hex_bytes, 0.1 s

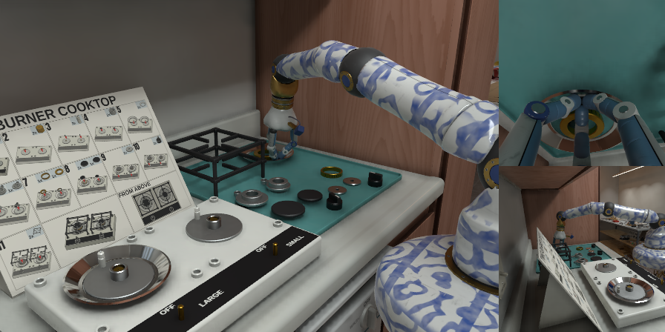R 72 443 1230, -7 99 15, -100 -8 1, 3, tips 0 -10 147, 8 5 146, -8 5 146. Base. Camera 472, -1 36 93, 100 2 0

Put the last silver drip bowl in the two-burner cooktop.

87A7B47EF80C8157FEF95800800800800800800800800800800800800
